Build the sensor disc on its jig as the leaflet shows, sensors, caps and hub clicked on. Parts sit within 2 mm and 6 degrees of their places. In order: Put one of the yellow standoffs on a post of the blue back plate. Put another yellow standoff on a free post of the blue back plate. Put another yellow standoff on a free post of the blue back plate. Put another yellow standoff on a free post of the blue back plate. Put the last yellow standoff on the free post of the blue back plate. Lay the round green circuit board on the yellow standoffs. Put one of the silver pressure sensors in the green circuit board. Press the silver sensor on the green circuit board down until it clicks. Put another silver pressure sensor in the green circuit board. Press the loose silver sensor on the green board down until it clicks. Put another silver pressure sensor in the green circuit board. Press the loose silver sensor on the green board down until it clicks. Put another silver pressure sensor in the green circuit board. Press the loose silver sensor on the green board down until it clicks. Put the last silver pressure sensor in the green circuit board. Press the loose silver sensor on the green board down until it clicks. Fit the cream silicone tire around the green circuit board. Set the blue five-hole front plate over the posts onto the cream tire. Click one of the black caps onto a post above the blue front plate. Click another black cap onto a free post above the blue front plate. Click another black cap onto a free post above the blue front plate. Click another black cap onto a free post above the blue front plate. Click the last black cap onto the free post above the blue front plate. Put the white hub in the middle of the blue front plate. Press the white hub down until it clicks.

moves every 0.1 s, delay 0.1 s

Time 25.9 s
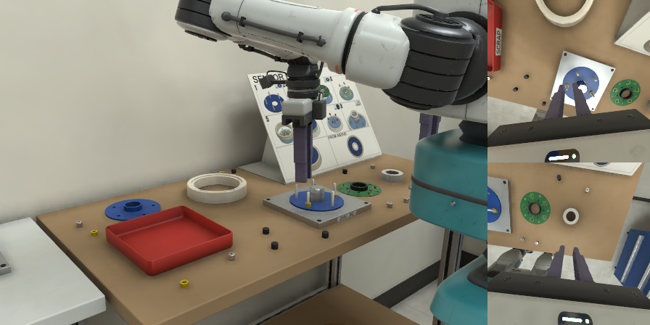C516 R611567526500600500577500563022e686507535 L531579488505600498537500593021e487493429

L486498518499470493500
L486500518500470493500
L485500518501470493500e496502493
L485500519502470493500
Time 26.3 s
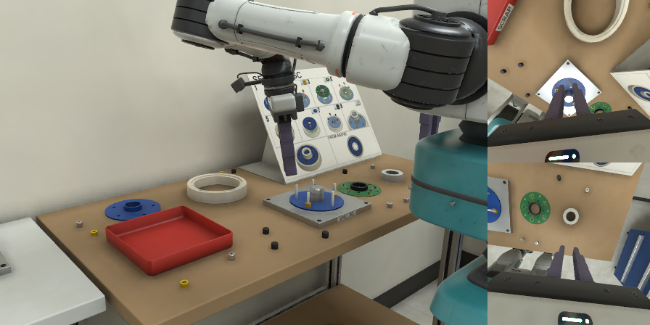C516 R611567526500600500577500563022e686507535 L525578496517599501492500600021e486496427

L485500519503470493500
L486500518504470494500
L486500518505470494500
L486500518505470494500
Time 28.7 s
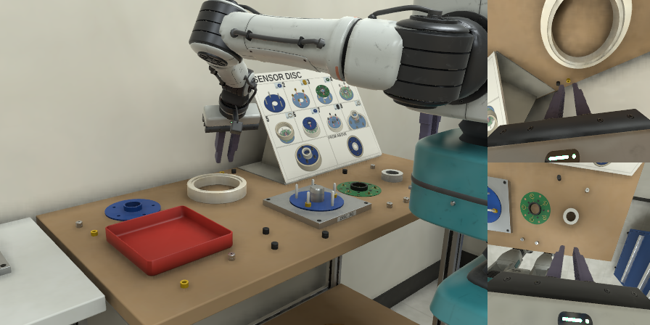C516 R611567526500600500577500563022e686507535 L487584545485583554404500474021e492502438

L496510512
L497514515
L496514516
L497512513
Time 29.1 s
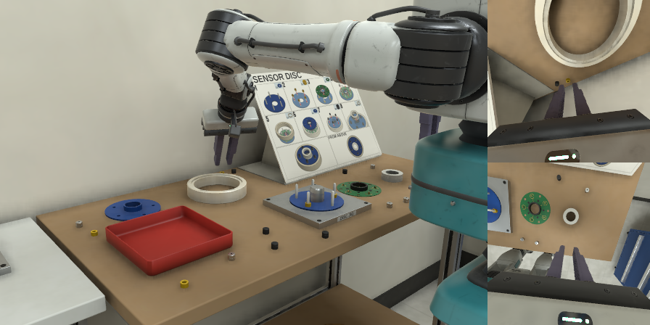C516 R611567526500600500577500563022e686507535 L486587548485583554403500474021e494507442

L498509509
L498505505
L499504502
L500505500
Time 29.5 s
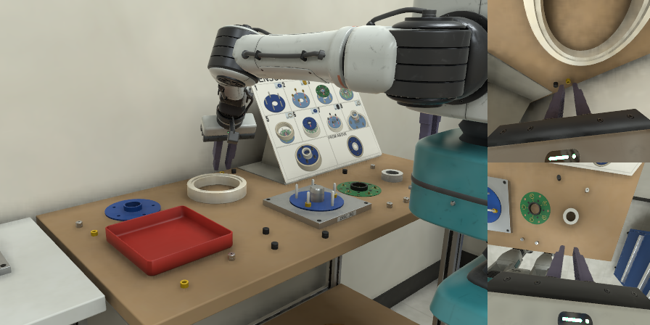C516 R611567526500600500577500563022e686507535 L485592553485583554403500474021e498512446

L500507500
L500506500
L500505500
hold
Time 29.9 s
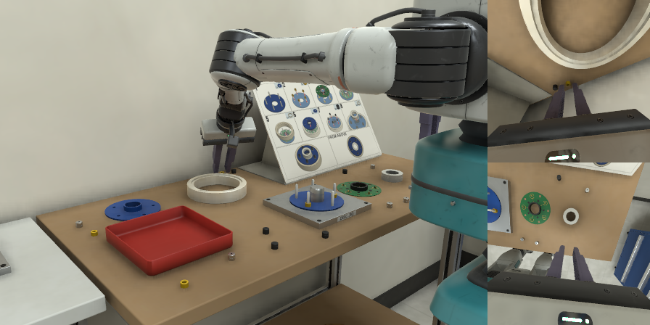C516 R611567526500600500577500563022e686507535 L485594554485583554403500474021e498513446

hold
hold
L500500500500500500479
hold
hold
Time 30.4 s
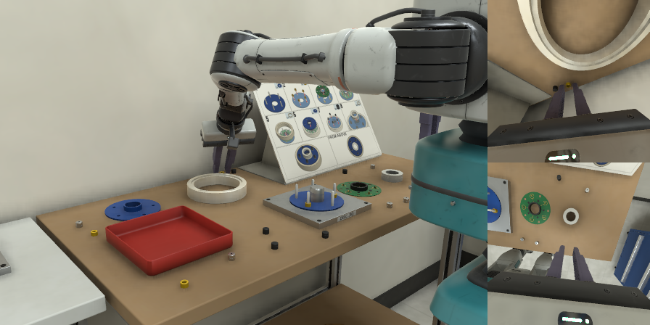C516 R611567526500600500577500563022e686507535 L485595553485583554403500474021e498514446

hold
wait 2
L500496499
L501490498
L503482490
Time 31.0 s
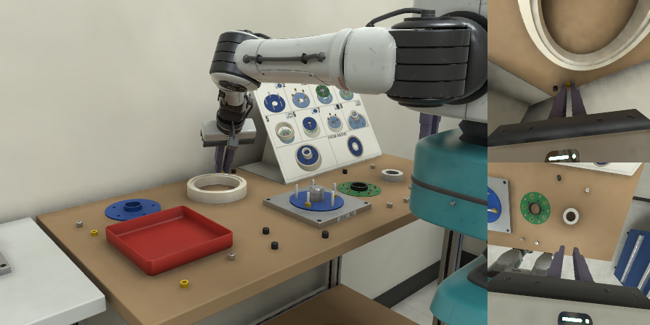C516 R611567526500600500577500563022e686507535 L485595553485583554403500474011e498513446

L506474479
L510471473
L515473475
L522480475
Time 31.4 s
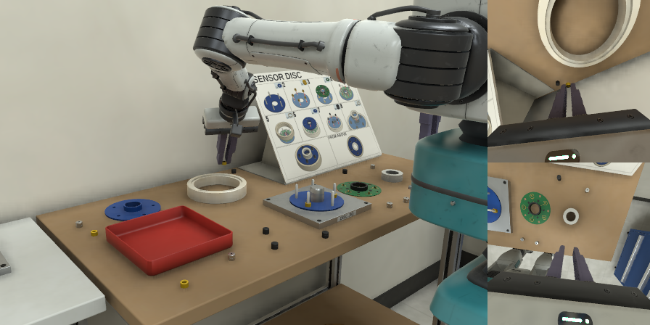C516 R611567526500600500577500563022e686507535 L487585546485582555404500474011e492503439

L531488470e493476482
L536495465e494478482
L538498463e495484485
L539501463e496489487
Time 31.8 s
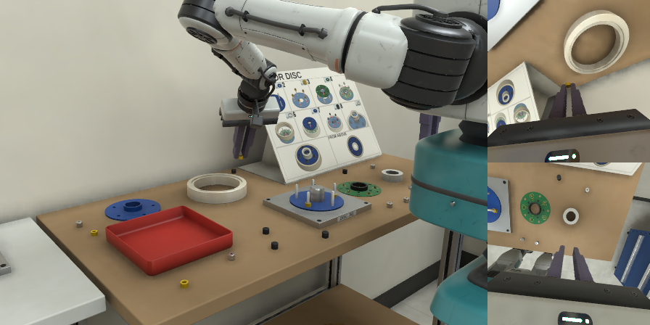C516 R611567526500600500577500563022e686507535 L497579535485582555404500474011e488493430

L539501463e497493490
L539501463e497496492
L539500463e499497496
L539501463e500498499
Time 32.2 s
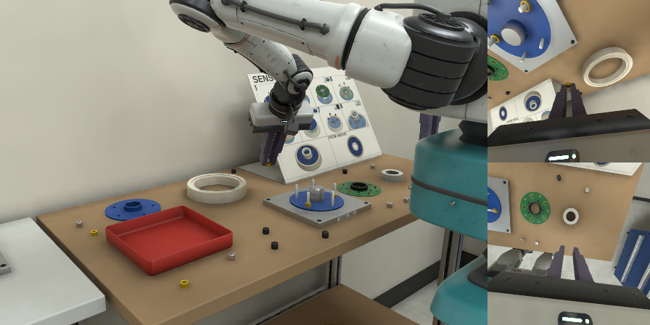C516 R611567526500600500577500563022e686507535 L516578517485582555403500474011e486489425

L539501464e501500503
L539501464e504500508
L538501464e507501513
L535502467e508503516
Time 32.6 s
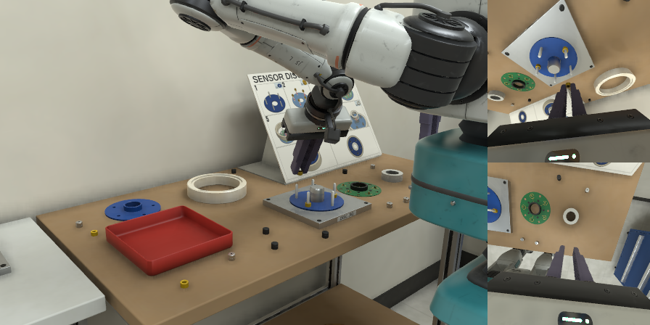C516 R611567526500600500577500563022e686507535 L533578500485582555404500474011e487489426

L530504471e509505518
L522505480500500500500e508506516
L512504490
L504503496
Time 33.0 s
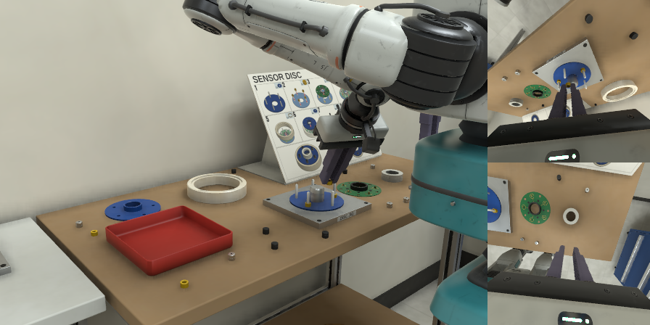C516 R611567526500600500577500563022e686507535 L546580488485582555404500474011e491491434

R500500500 L501502499
hold
L500500500
hold
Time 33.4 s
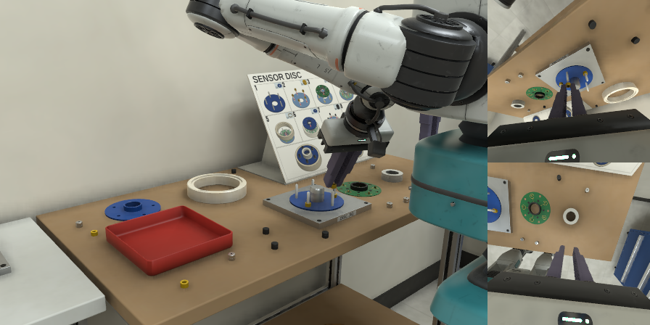C516 R611567526500600500577500563022e686508535 L547581487485582555404500474011e491492435

hold
L500502500
L500504500
L500507500
L500509500
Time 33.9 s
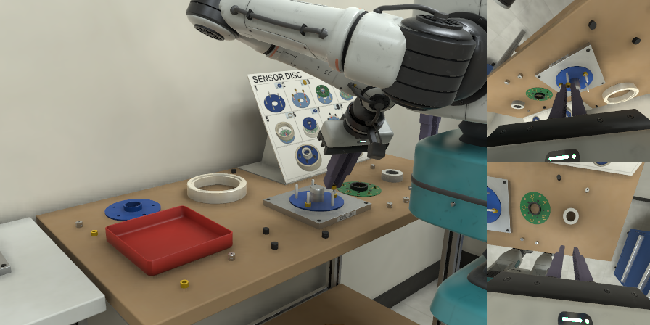C516 R611567526500600500577500563022e686508535 L547581487485582555404500474011e491492435

L500512500
L500514500
L500514500e503508506
L500514500e502508505
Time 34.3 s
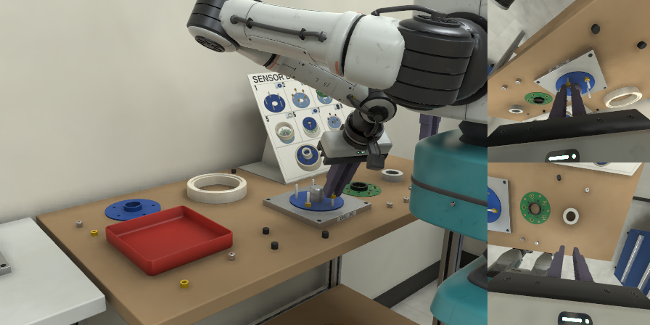C516 R611567526500600500577500563022e686508535 L547586487485582555404500474011e491497436

L501511500
L500506500
L500502500
hold
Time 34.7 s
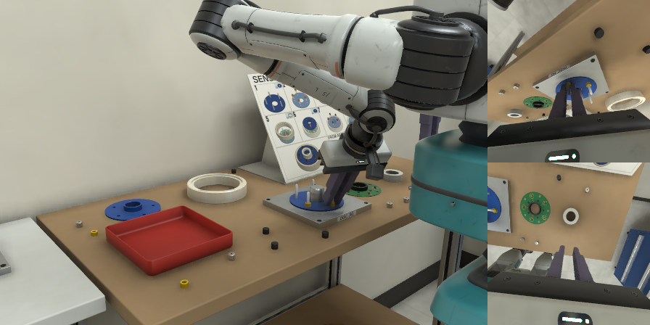C516 R611567526500600500577500563022e686508535 L547591487485582555404500474011e492500438

hold
L500501500500500500510
hold
hold
hold
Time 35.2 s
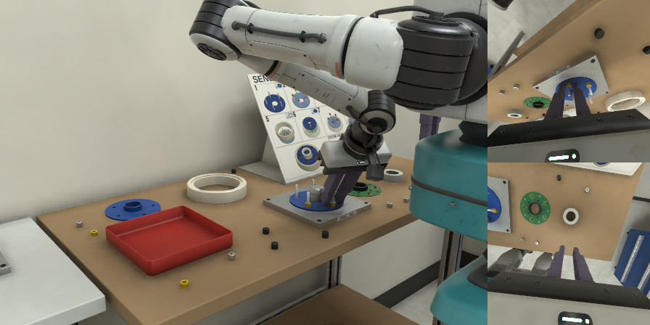C516 R611567526500600500577500563022e686508535 L547591487485582555404500474021e492500438

L500496500
L500489500
L499481500
L497473500499500500500e497475489
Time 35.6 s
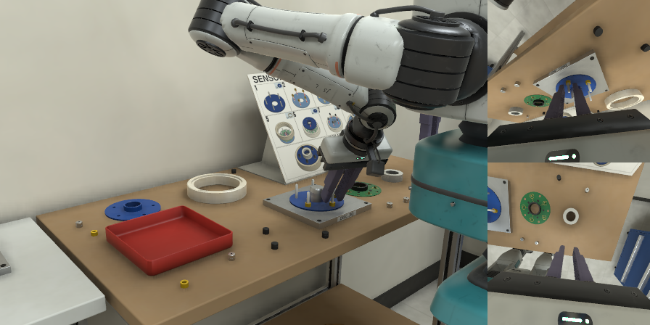C516 R611567526500600500577500563022e686508535 L547588487485582555404500474021e492499437

L487474500497500499506e492472477
L473481500495500499500e485476464
L461489495494500498500e481483452
L455495488493500498500e481488446
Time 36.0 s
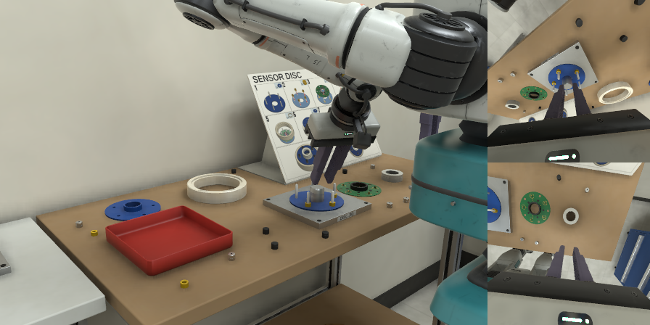C516 R611567526500600500577500563022e686507535 L539578487486585550403500474021e488488428

L455499480493500498500e485492444
L457500474493500498500e488497443
L460500470492500498500e489510443
L463500467492500498500e491520443
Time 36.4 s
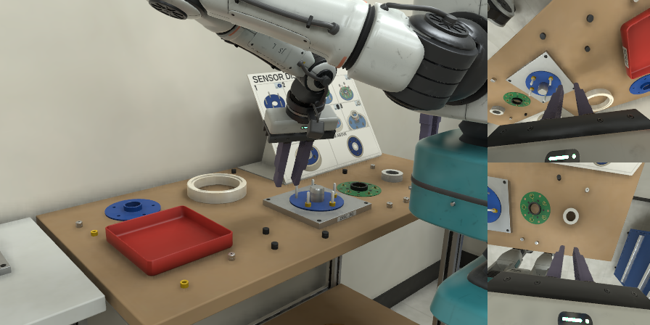C516 R611567526500600500577500563022e686508535 L520577478489590541403501474027e481485403

L465501463492500498500e497521445
L467501461491500499500e501518449
L469500460491500499500e505521453
L470500459492500499500
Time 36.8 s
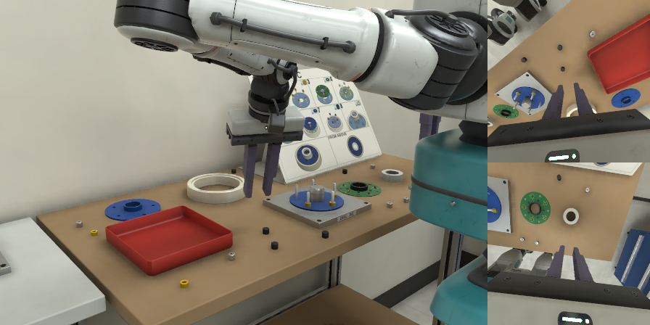C516 R611567526500600500577500563022e686507535 L506578464492595532403501474027e479494378

L471501457492500498500
L472500457491500498500
L474500457491500499500
L475500456491500499500
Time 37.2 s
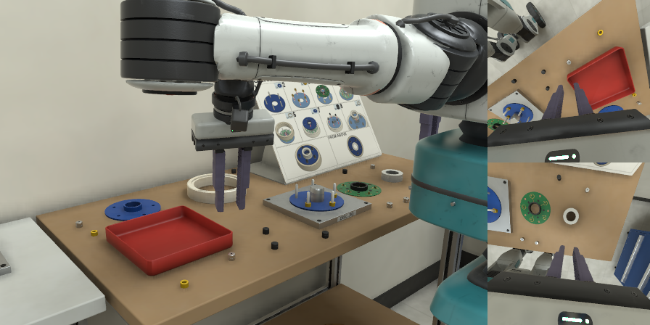C516 R611567526500600500577500563022e686507535 L492578443496598519403501474027e484503358

L475500455491500499500
L476500454491500499500
L477504456491500499500
L480510459492500499500
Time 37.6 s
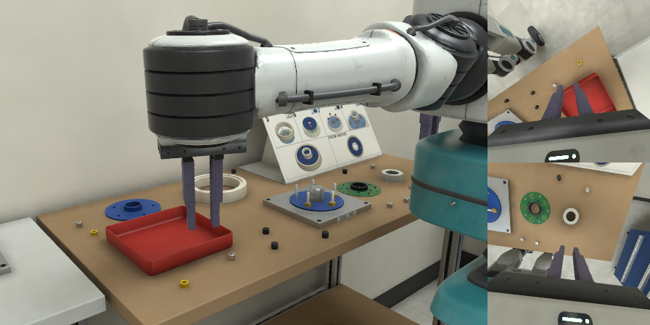C516 R611567526500600500577500563022e686507535 L482578424499600508403501474027e491511345

L484514469494500499500
L490514482496500500500
L496511492
hold
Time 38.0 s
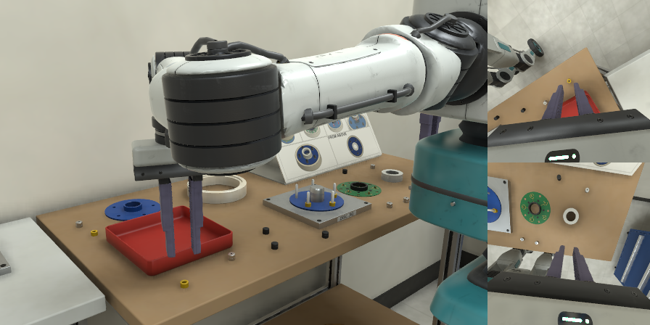C516 R611567526500600500577500563022e686507535 L477584412500600501403501474027e496515339

hold
L499500500499500500500
hold
L500500500
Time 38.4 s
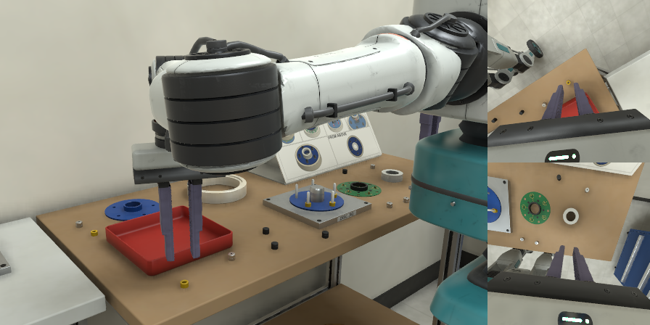C516 R611567526500600500577500563022e686507535 L476584412500600500403500474027e496514339

L501505500
L501513500
L500521500
L500524500
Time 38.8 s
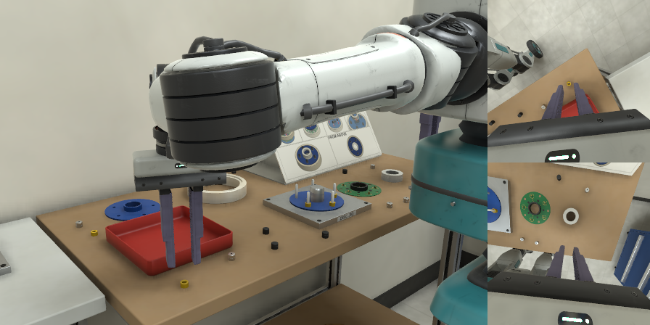C516 R611567526500600500577500563022e686507535 L477588412500600500403500474027e496514340

L500521500
L500515500
L500509500
L500504500
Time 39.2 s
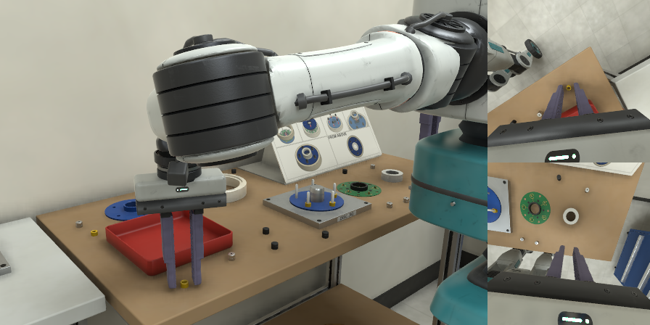C516 R611567526500600500577500563022e686507535 L477596412500600500403500474027e495513341

hold
hold
L500500500500500500473
hold
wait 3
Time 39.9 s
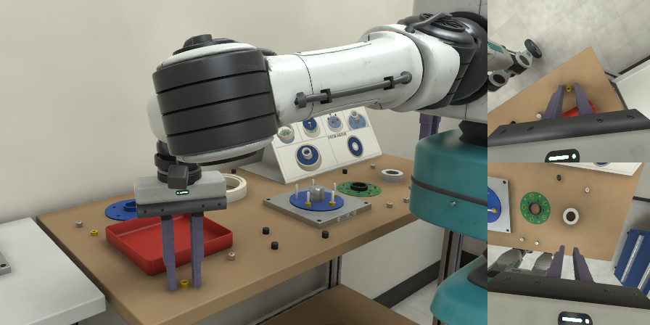C516 R611567526500600500577500563022e686507535 L477597412500600500403500474027e494513341

hold
L500498500
L500492500
L500485500
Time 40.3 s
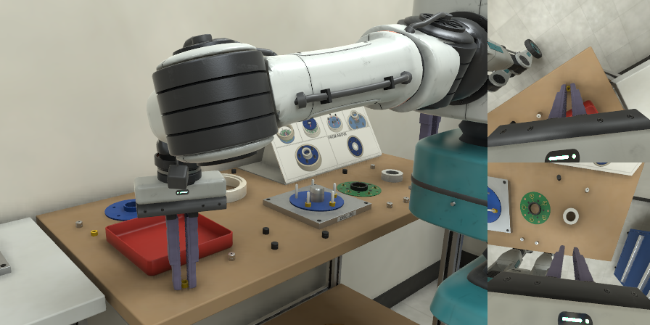C516 R611567526500600500577500563022e686507535 L477597412500600500403500474011e494513341

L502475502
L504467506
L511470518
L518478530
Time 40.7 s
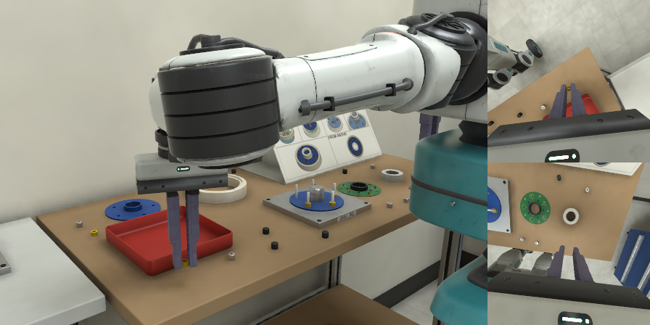C516 R611567526500600500577500563022e686507535 L477586413500600500403500474011e495513340

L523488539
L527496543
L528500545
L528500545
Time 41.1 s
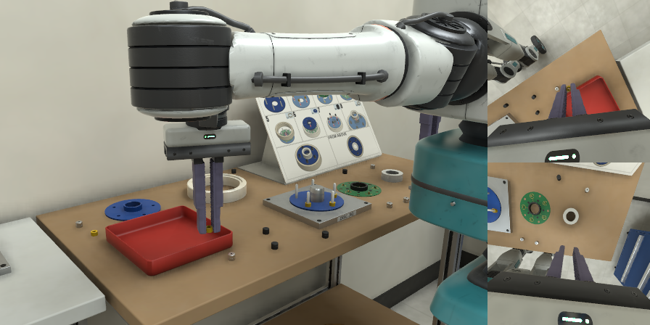C516 R611567526500600500577500563022e686507535 L487580429500600499403499474012e485506355

L528500545e483482551
L527500546e488482556
L527500546
L527500545
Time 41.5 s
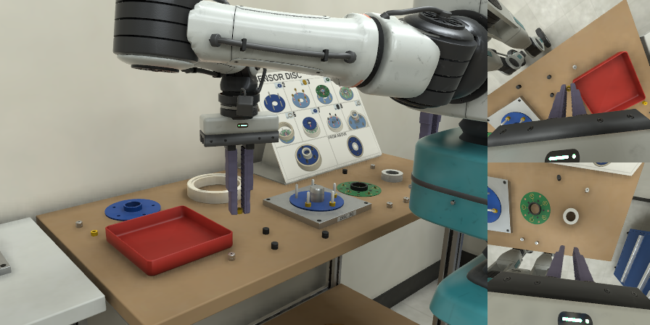C516 R611567526500600500577500563022e686507535 L498580446500600499403500474011e477498379

L528500545
L528500545
L528500545e510495554
L527500545e513495550
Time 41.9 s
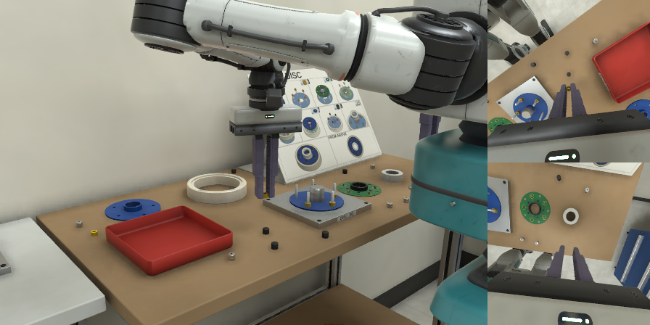C516 R611567526500600500577500563022e686507535 L512580468500600499403500474011e478495404

L527500545e517498549
L527500544
L523502538
L518504530
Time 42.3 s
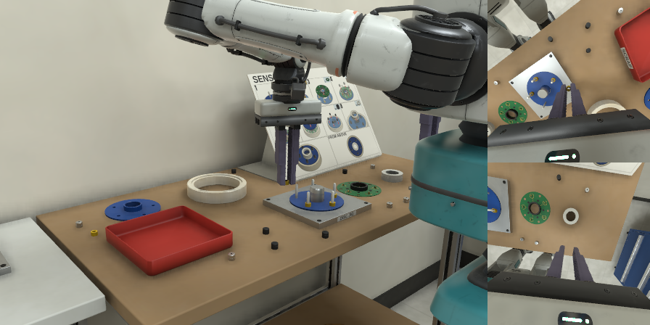C516 R611567526500600500577500563022e686508535 L524580487500600499403500474011e486495426

L511505519
L505503509
hold
L500501500501499500500
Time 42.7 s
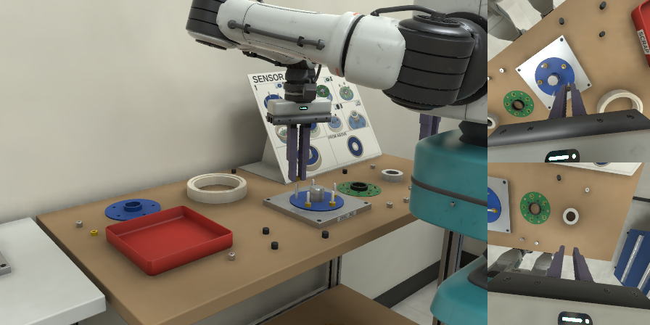C516 R611567526500600500577500563022e686508535 L530582497500600499403500474011e491496435

hold
L500500500500500500500
hold
hold
L499502500
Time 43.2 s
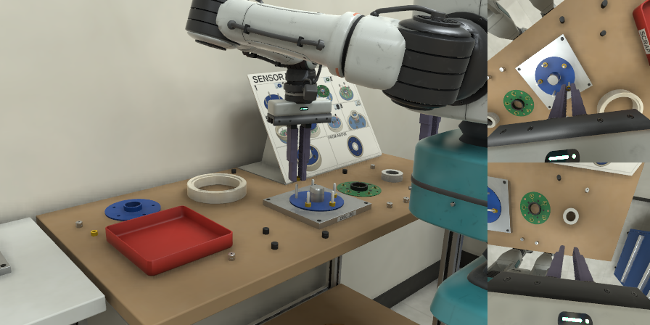C516 R611567526500600500577500563022e686508535 L530582497500600500404500474011e490496435

L499504499
L500507499
L500509500
L500511501
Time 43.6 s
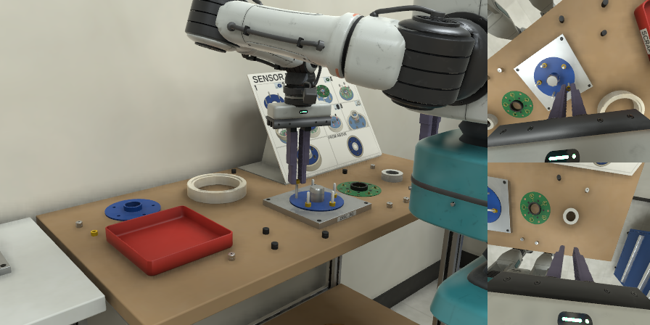C516 R611567526500600500577500563022e686508535 L529584496500600500404500474011e490497435

L500513500
L500515500
L500514500
L500510500
